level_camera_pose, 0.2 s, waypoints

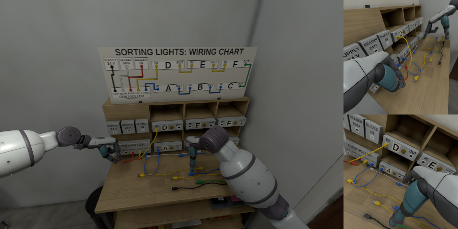R 91 528 487, -17 99 -2, -12 -1 99, 84, tips 21 -13 152, 22 127 154, 9 55 93. L -299 537 482, 32 94 -14, -57 8 -81, 0, tips 23 -47 154, 26 -67 156, 9 -56 79. Base. Head 0 29. Camera 697, 0 48 88, 100 0 0
R523632372483599498488499599084t500500500i500500500m500500500 L425634371532594486443508419000t500500500i500500500m500500500 B500500500 E500500

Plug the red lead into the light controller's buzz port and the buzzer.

Ri499503499 L425634370531594484436508423000t500486495i502516494
